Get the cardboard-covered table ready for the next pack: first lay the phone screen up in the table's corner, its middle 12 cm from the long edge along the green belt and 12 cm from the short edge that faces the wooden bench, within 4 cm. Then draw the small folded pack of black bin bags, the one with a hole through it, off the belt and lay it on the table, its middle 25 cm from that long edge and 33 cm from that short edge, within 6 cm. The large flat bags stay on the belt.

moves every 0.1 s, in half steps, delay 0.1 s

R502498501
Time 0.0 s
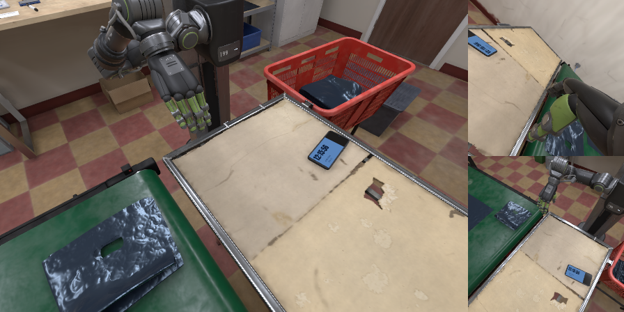C551 R477579347500600500562500421084t516498613i525600610m507602614r489602610l471598591e411578404

R527508509499498502500
R569524518496496503500
R606538529496494505500
R620544532495494506500
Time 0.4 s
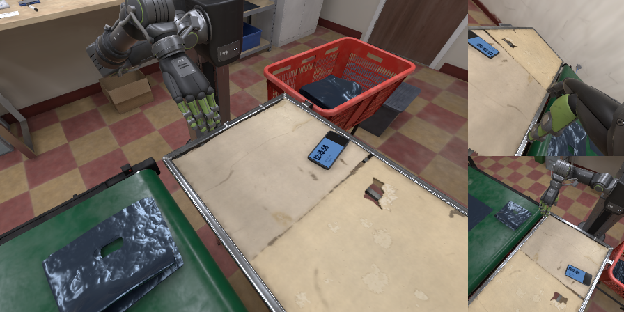C551 R485581348499600499563500422084t516498613i525600610m507602614r489602610l471598591e411576403

R620544532496494505500e536434471
R616544532496494505500
R618544532496492503500
R618540531494494504500
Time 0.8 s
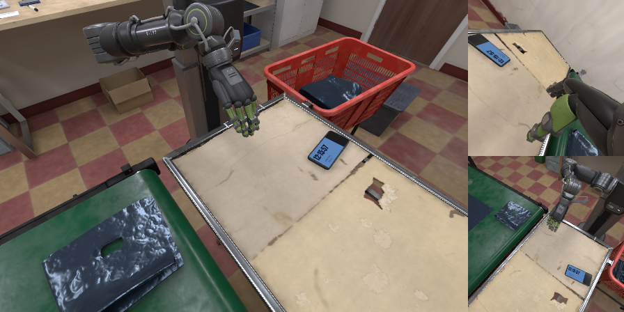C551 R507590354494600496566501425084t516498613i525600610m507602614r489602610l471598591e418563398

R618542531494494504500
R618542532494494504500
R616542532496494503500
R617542530495494502500
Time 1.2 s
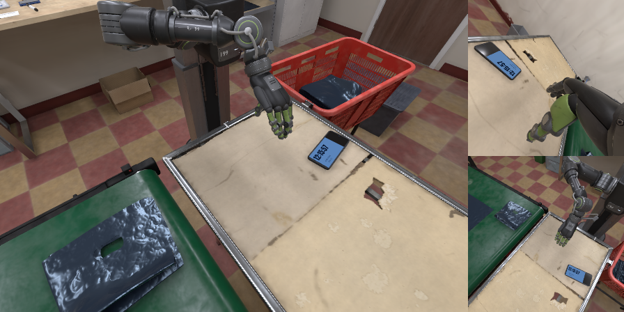C551 R529598360491599493569501428084t516498613i525600610m507602614r489602610l471598591e434550392

R618542531494494504500
R619542533494492504500
R619540533494492504500e623502502
R618542532495492502500
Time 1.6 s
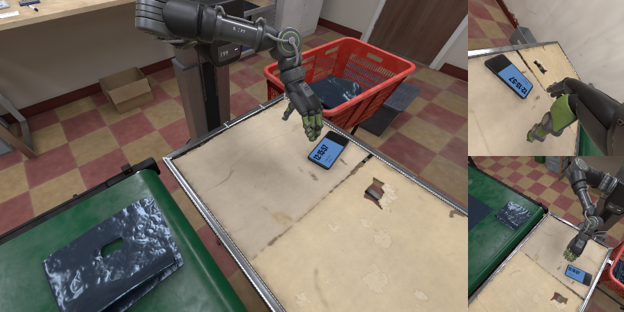C551 R551607365488599489572502431084t516498613i525600610m507602614r489602610l471598591e458544390

R614544531494494504500
R610546531494494504500
R598552527
R583558522e584548525
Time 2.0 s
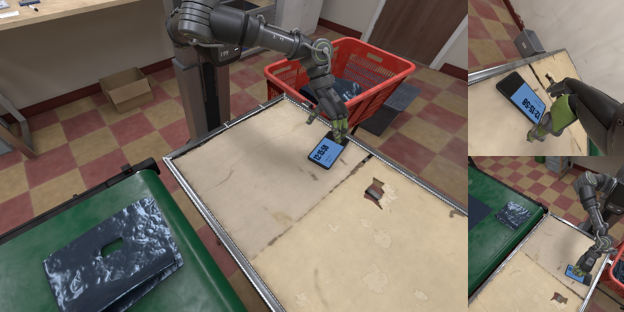C551 R572616370485598486575502434084t516498613i525600610m507602614r489602610l471598591e481547393

R557550516e557544516
R529526509499498497500
hold
hold
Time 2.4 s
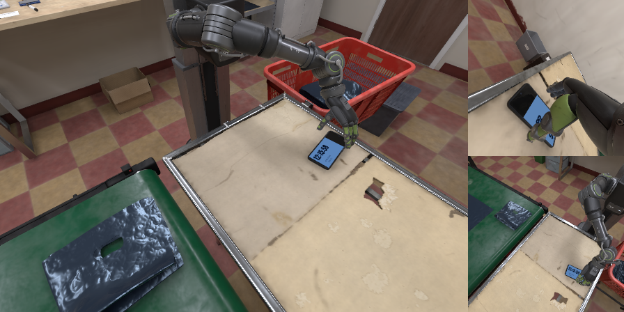C551 R582624373485598485575502434084t516498613i525600610m507602614r489602610l471598591e493555397

hold
hold
hold
hold
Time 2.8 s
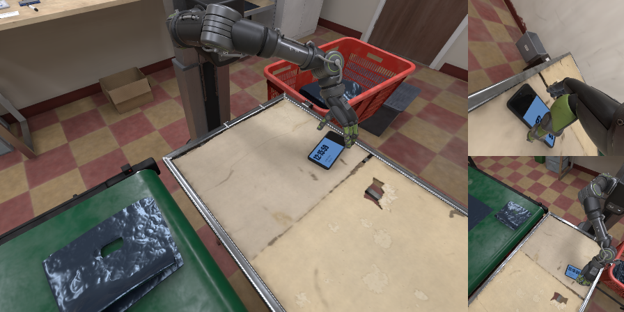C551 R582624373486598485576501435084t516498613i525600610m507602614r489602610l471598591e493555397

hold
R500508500
R500518500
R500528500
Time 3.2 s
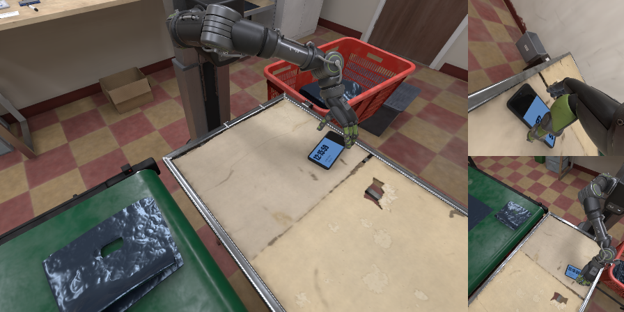C551 R582624373486598485576501435084t516498613i525600610m507602614r489602610l471598591e493555397

R500528500
R502528501
R502524501
R500516500
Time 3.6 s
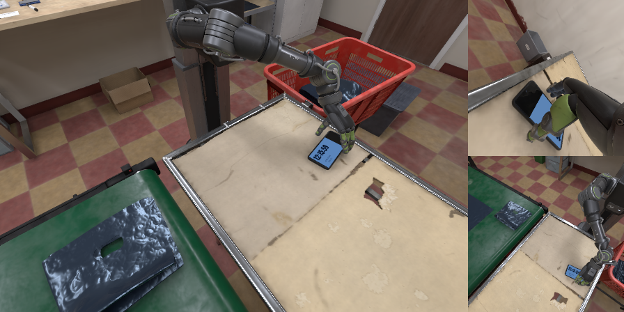C551 R582630372486598485576501435084t516498613i525600610m507602614r489602610l471598591e494557397

hold
hold
hold
hold
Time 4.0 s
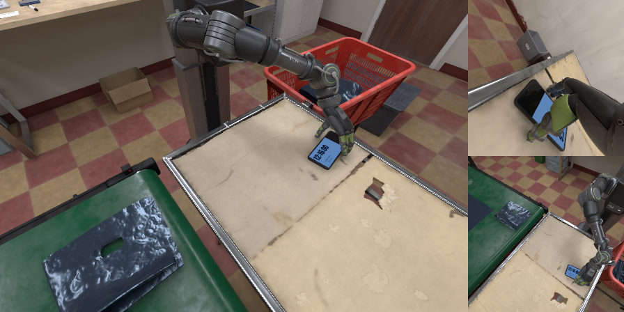C551 R582632372486598485576501435084t516498613i525600610m507602614r489602610l471598591e495558397

R499502502
R499504502
R499506502
hold
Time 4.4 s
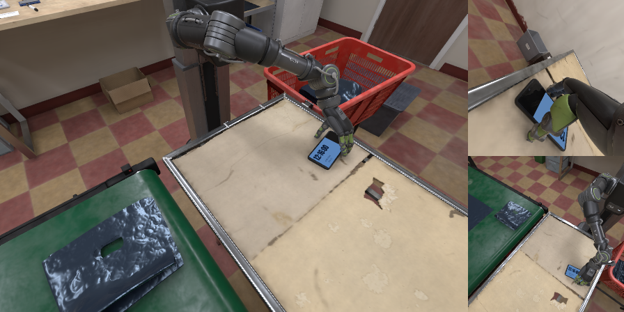C551 R582632372486598485576501435084t516498613i525600610m507602614r489602610l471598591e495558397

hold
hold
hold
hold
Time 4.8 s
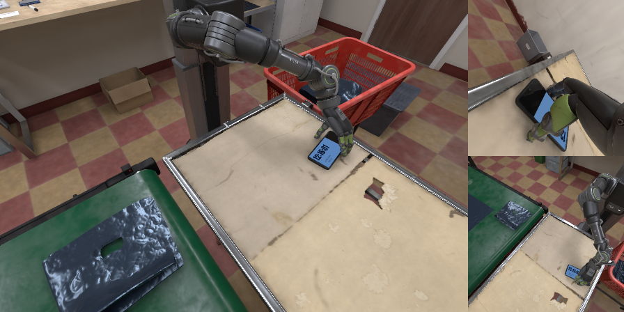C551 R582633372486598485576501435084t516498613i525600610m507602614r489602610l471598591e495559397

Rt500505500i500496501m500495500r500496501l501497502
hold
Rm500495500r500496501
Rt500505500i500503499m500495500r500494500l500497501
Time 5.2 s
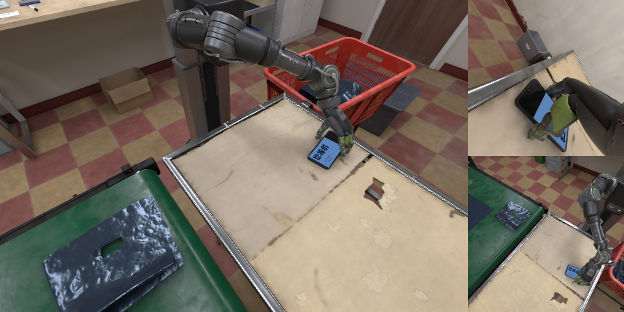C551 R582633372486598485576501435080t516502613i525597610m506598614r489598611l471595592e495559397

Rt500505500i500503499m500495500r500494500
Rt500505500m500499500r500495500
Rt500505500m500501500r500495500l500502499
Rt501502500m500499500r500501500l500501500
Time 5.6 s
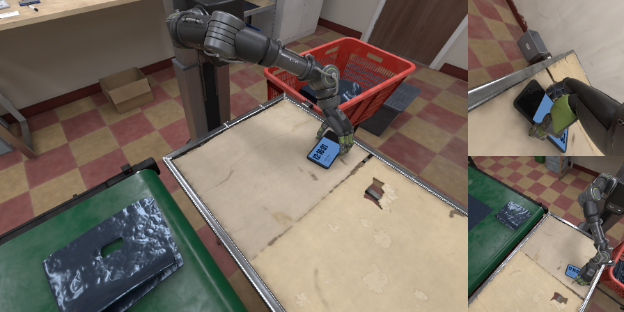C551 R582633372486598485576501435077t516505613i525600610m506596614r489592611l471592593e495559397

Rt501508500i500497501m500497500l500498501
Rt501514500i500494502m500495500
R491500500t501516500m500495500
R475500497t501516500i500495502m500493501
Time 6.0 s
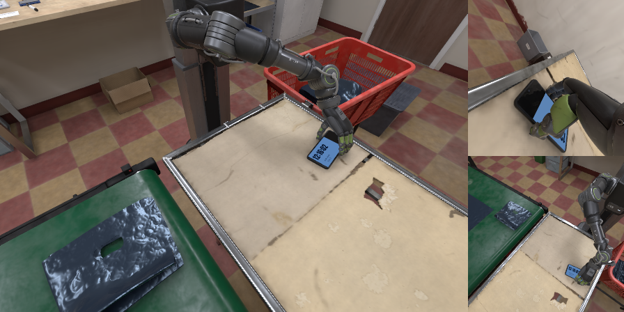C551 R582633372486598485576501435073t516507613i525596611m506596614r489593611l471591594e495559397

R446500492500502500500m500492501r500498500l500499501
R417500489500506500500i499494502m500490501e435474469
R396500485499508502500m500489500
R390500484499508502500
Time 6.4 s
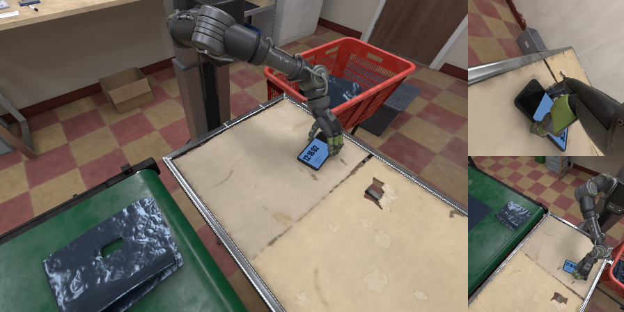C551 R571632371486598486574501433072t516509614i525596611m507596614r489591611l471590595e488555393

R390500484499506502500
R392500485500506500500e408484480
R390500484500508500500
R392500485499508502500
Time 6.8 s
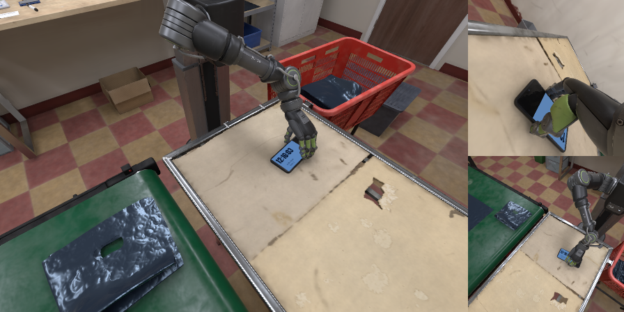C551 R553632368485598486572501430071t516508614i525596611m507595614r489591611l471590595e471550389

R390500484499508502500
R394500484501506503500
R392500483502506501500
R394500484499506502500t499514499i500495501m500491500e388526515
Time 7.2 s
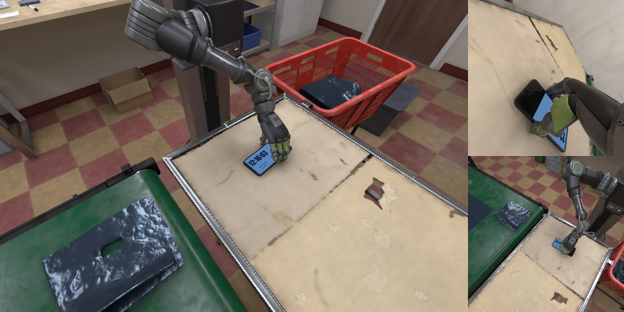C551 R530632364484598487568501427071t516508614i525596611m507595614r489591611l471590595e452549388

R392500485499508502500
R392500485499508502500
R402500486501508503500
R418500489
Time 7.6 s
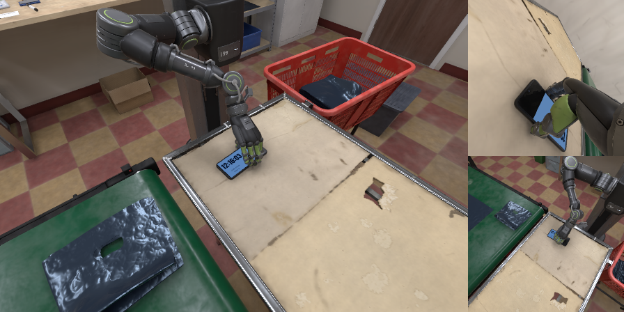C551 R509632361484598487565500424071t515508613i525595611m507595614r489591611l471590595e429556392

R435500493501504503500
R444500495500504500500t502515500i500496501e434654563
R445500494500504500500e457644570
R440502491501506503500
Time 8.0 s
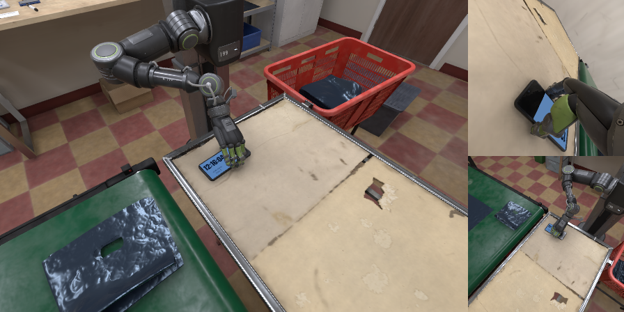C551 R497632360484598488563500422071t515508613i525596611m507595614r489591611l471590595e412580403

R459500493
hold
hold
hold
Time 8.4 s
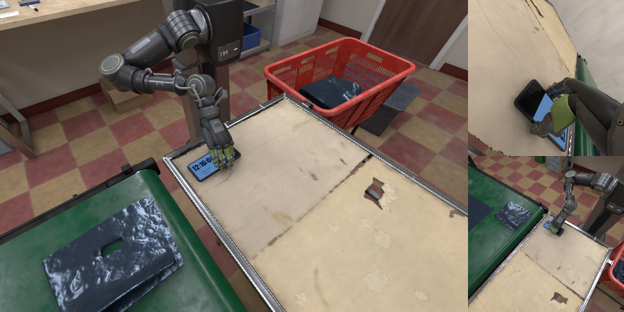C551 R490632359483598488562501421071t515508614i525596611m507596614r489591611l471590595e408593412

Rt501511500i500497501m499493501
Rt500504500i500499500m500498500
Rt500499500i500501500m500501500r500501500
R500502500t500499500m500501500r500502500l500501499
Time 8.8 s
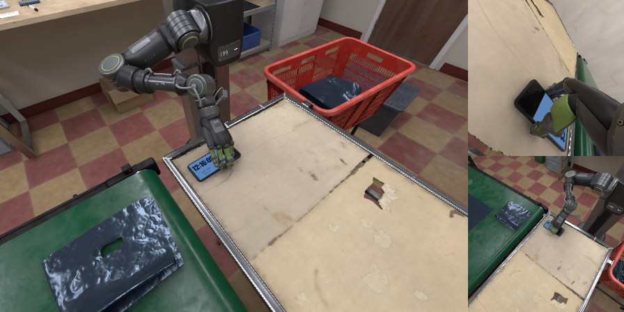C551 R490632359483598488561501421072t515508614i525596611m507596614r489591611l471590595e408593412

Rt500498500m500502500r500503500l500502499
Rt500498500m500503500r500503500l500503499
Rt500493500i500501500m500507500r500506500l500506497
Rt501491499i500502499m500505500r500506500l499508496
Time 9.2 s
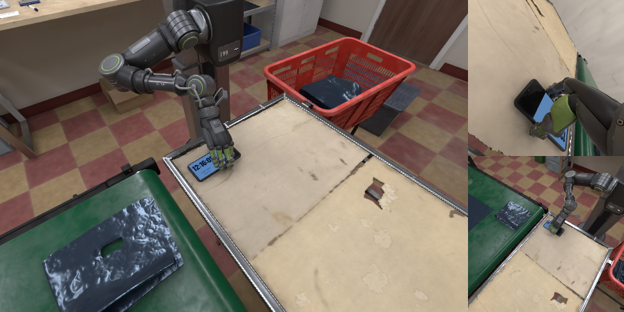C551 R490632359483598489561501421077t515505614i525597611m507599614r489594611l471591594e408593412

Rt501492499i500503499
Rt501497500i500504499r500503499
Rm500499500r500503499
Ri500502499
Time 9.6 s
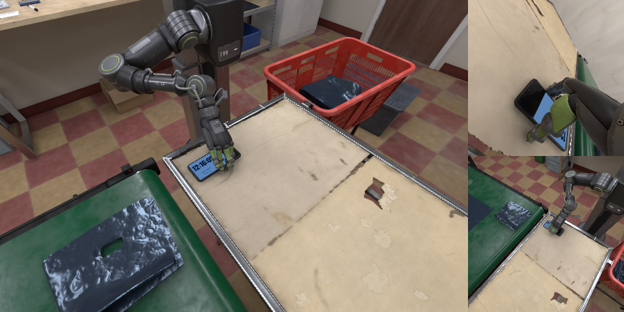C551 R490633359483598489561502421084t516497613i525600610m507603614r489600611l470598591e408593412

R502492501t500501500
R500468500m500500501
R494440495497500501500
R478434481495502506500
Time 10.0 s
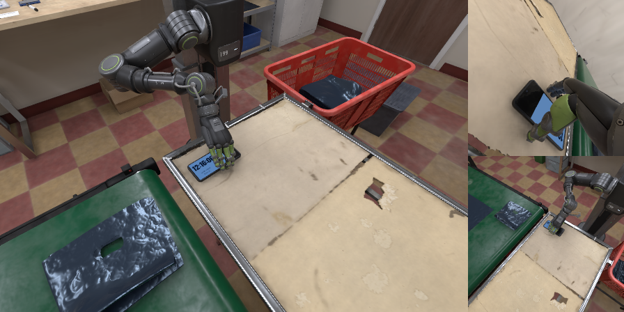C551 R489629358483598488561501421084t516498613i525601609m507602614r489602610l470598591e408593412

R462446464492502512500
R440462444489504517500
R425470430486504520500e497510510
R416476421485506522500e497512510
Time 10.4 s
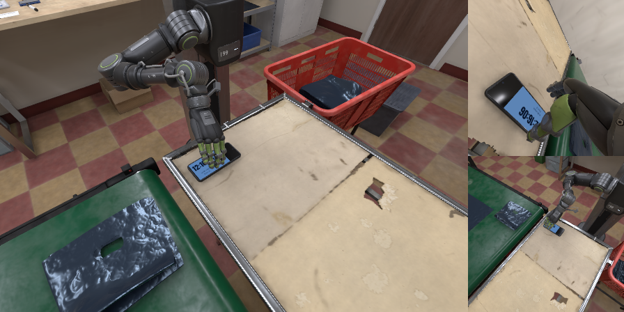C551 R481619350475595483560501420084t516498613i525601609m507602615r489602610l470598591e408592412

R414476421485506522500
R414474421485506522500
R415476423485504522500
R414476421484504523500
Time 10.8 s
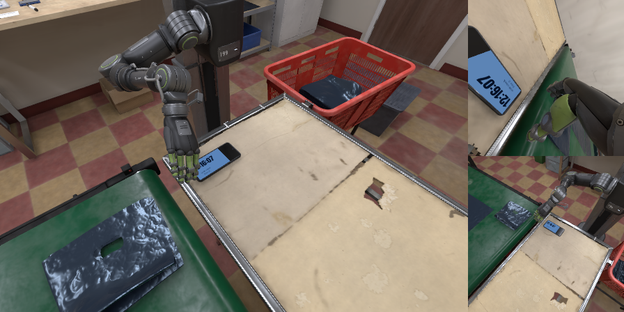C551 R464615335462589476557502418084t516498613i525601609m507602615r489602610l470598591e408593413

R416476421482504523500
R416476421482506523500
R416476421483506521500e503488490
R414474421485506522500e505484485
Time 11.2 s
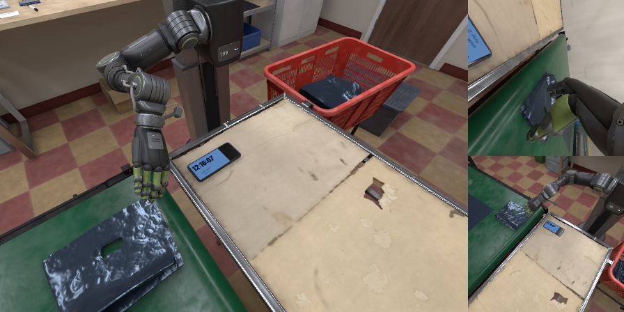C551 R447610320449580469554502416084t516498613i525601609m507602615r489602610l470598591e407591412

R416474421484504523500e506480483
R416476421482504523500e507476481
R422476427483504521500e507474481
R448484451489502514500
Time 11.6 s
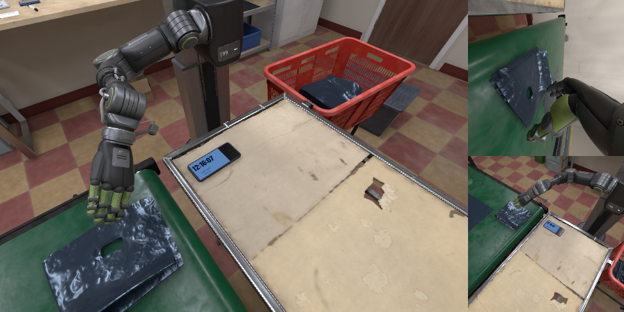C551 R430606304437569464551501414084t516498613i525601609m507602615r489602610l470598591e408587409

R479490479
R499496497
hold
hold
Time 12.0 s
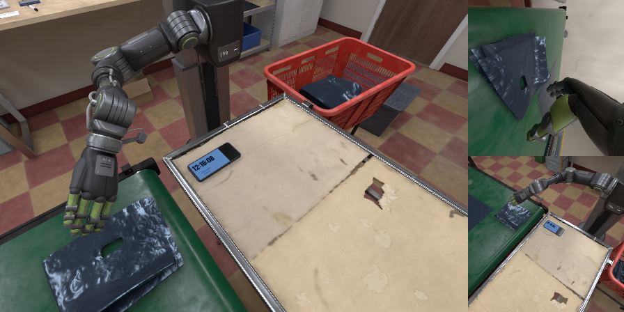C551 R425604299434564462550501414084t516498613i525601609m507602615r489602610l470598591e409584407

R502500501
hold
R504500502
R504500502
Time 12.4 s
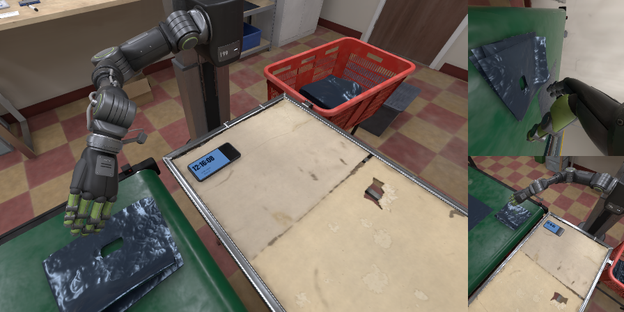C551 R425604299434564462550500414084t516498613i525601609m507602615r489602610l470598591e409584408

hold
hold
hold
R504530500
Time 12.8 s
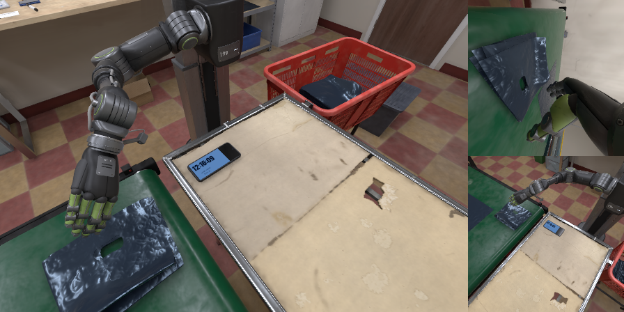C551 R425605299434564462550500414084t516498613i525601609m507602615r489602610l470598591e409584408

R507562499
R507584499
R507576499
R506562501
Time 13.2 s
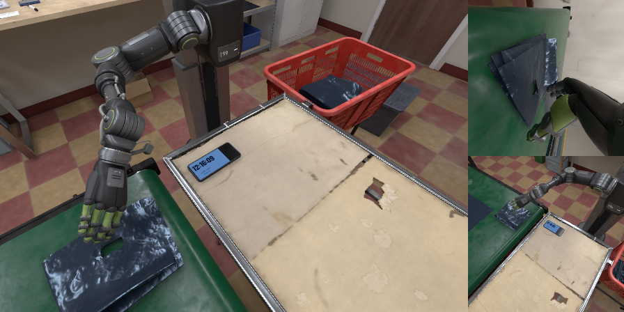C551 R426616299434564462550501414084t516498613i525601609m507602615r489602610l470598591e409585408

R504546502
R502534501
R501530503
R502518501
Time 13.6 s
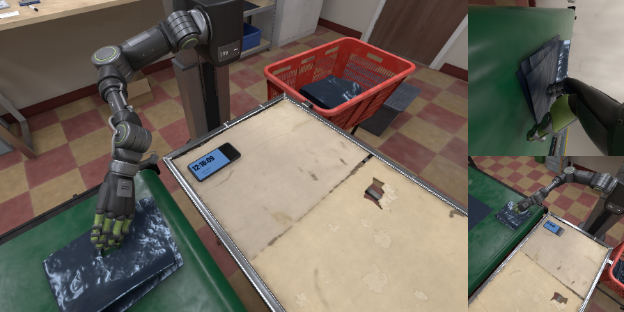C551 R426625299434564462550500414084t516498613i525601609m507602615r489602610l470598591e409584407

Ri500499500
hold
hold
hold
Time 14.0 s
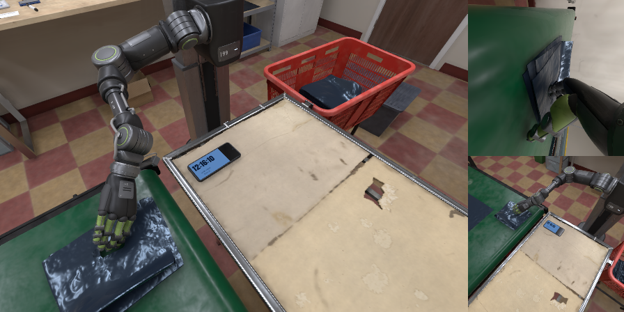C551 R426626299434564461551500414084t516498613i524600609m507602615r489602610l470598591e409584407

R509500509i502500500
R519500516
R531500524
R536500531i503498500
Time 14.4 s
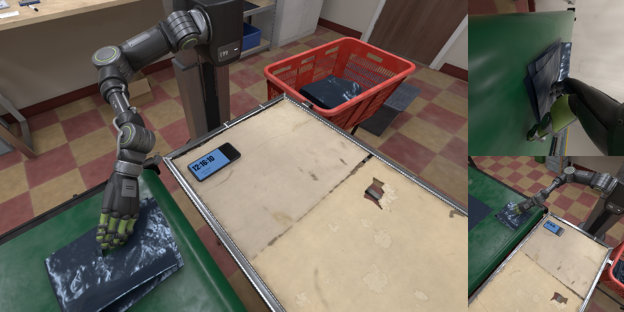C551 R428626300434564461550500414084t516498613i524600609m507602615r489602610l470598591e409584407

R542502533i503497501
R542502533i503495502
R535502528502500501500i502494502
R526498524501502498500i502493502
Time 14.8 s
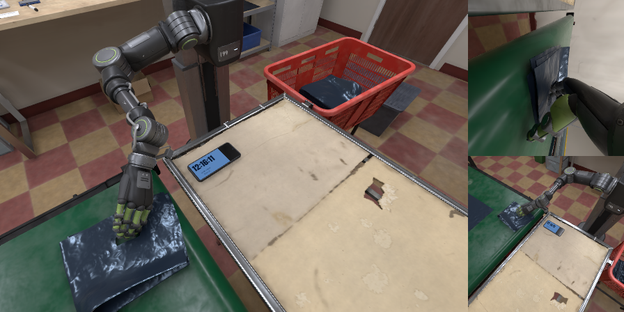C551 R436626306434564461550499414084t516498613i524598610m507602615r489602610l470598591e408586409

R515480514497508492500i502494502e499514506
R508460506491516482500i503494501
R512454503485520475500
R518464504483524472500i500506499
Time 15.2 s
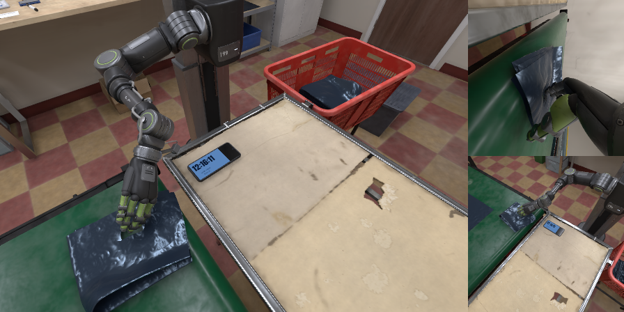C551 R438623308436567463546494411083t516498613i526592612m507602615r489602610l470598591e408588409

R527480509484524472500i499510498
R531488509484526472500i498509498e505476485
R537492511483526472500e507468481
R538494509483524472500
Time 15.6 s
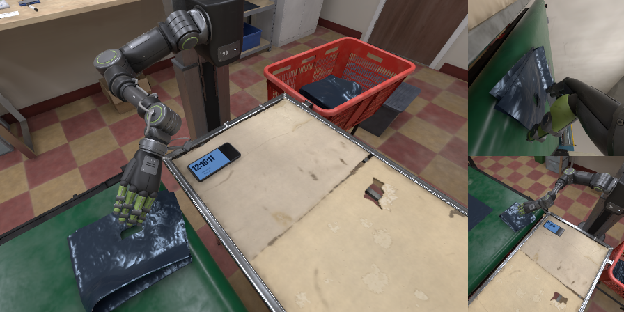C551 R443618309444575465525475406084t516498613i525598611m507602615r489602610l470598591e409587408

R538492509483524472500
R538492509483524472500
R539492512483526472500
R537494511483526472500
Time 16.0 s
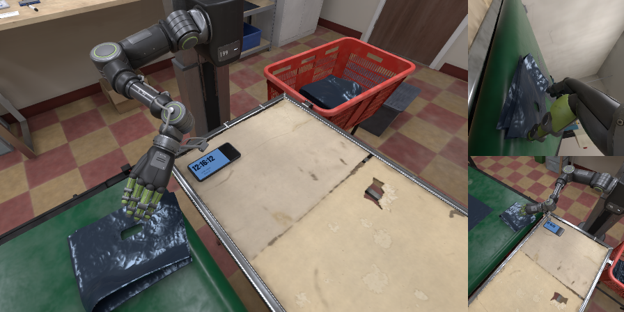C551 R451618311453581464504461408084t516498613i525598610m507602615r489602610l470598591e411580404

R537492511484524470500
R536494513484524470500
R538494514484526470500
R537494511483524472500
